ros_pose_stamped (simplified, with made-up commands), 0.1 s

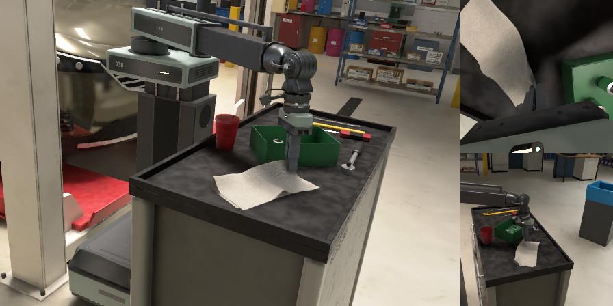R 460 714 979, 4 8 -100, -78 -62 -8, 3. Camera 1512 963 1414, -86 -35 -36, -41 91 9
pose: {position: {x: 0.4596, y: 0.7141, z: 0.9791}, orientation: {x: -0.901, y: 0.432, z: 0.000, w: 0.043}}
gripper: {position: 0.0028}

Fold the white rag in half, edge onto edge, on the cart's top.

pose: {position: {x: 0.4577, y: 0.7137, z: 0.9793}, orientation: {x: -0.904, y: 0.425, z: -0.003, w: 0.041}}
gripper: {position: 0.0042}
